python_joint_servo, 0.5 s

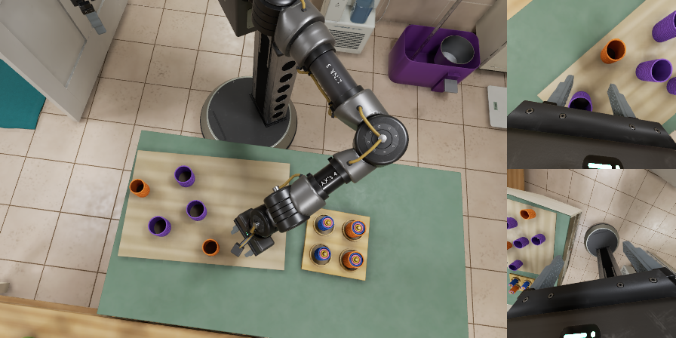R joints 134 -9 -108 86 -67 45 -172, 453 59 428, 0 0 -100, 0 -100 0, 110. L joints 95 103 -115 100 -48 -6 -87, 338 681 119, 38 5 -92, 14 -99 0, 64. Torso joints 875. Camera 363 748 1101, -14 -25 -96, -91 41 3
right.servo_j([2.346, -0.159, -1.882, 1.500, -1.169, 0.792, -3.010])
right.gripper.move(0.110)
left.servo_j([1.651, 1.802, -2.000, 1.750, -0.834, -0.105, -1.523])
left.gripper.move(0.064)
torso.move(0.875)

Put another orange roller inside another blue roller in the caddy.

right.servo_j([2.347, -0.158, -1.879, 1.505, -1.169, 0.791, -3.007])
left.servo_j([1.606, 1.539, -2.089, 1.552, -0.691, 0.071, -1.717])
